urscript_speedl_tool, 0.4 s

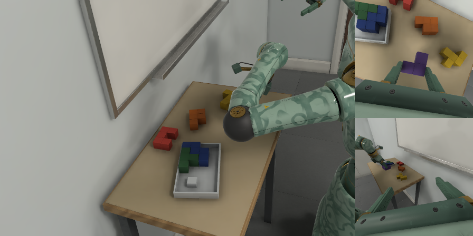R 399 584 1474, -87 28 -41, -48 -26 84, 110. L 143 745 1044, -39 91 10, 24 0 97, 58. Base. Camera 1600, -7 59 80, 99 11 0

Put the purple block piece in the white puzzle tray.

speedl(in_tool([0.000, 0.000, 0.000, 0.00, 0.00, 0.00]), a=5) # right
rq_move(0) # right
speedl(in_tool([0.098, -0.200, 0.055, 0.09, 0.00, -0.17]), a=5) # left
rq_move(143) # left
set_base([0.000, 0.000, 0.000])
